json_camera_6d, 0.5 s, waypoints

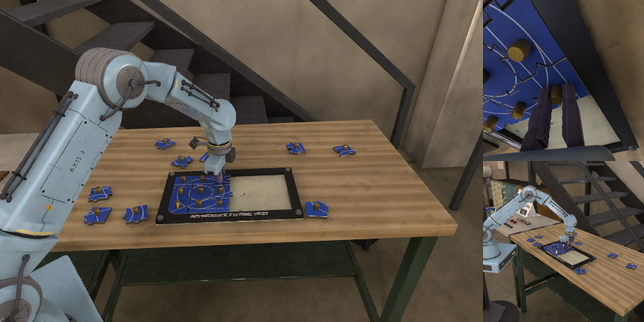R -60 41 951, 2 83 56, 30 -54 79, 13. Base. Camera 594, -3 -83 -56
{"arm": {"position": [-0.060, 0.041, 0.951], "rotation": [-0.953, -0.150, 0.262, 0.301, -0.539, 0.786], "gripper": 0.013}, "base": [0.000, 0.000, 0.000]}

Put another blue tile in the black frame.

{"arm": {"position": [-0.061, 0.043, 0.952], "rotation": [-0.953, -0.150, 0.262, 0.302, -0.538, 0.787], "gripper": 0.028}, "base": [0.000, 0.000, 0.000]}
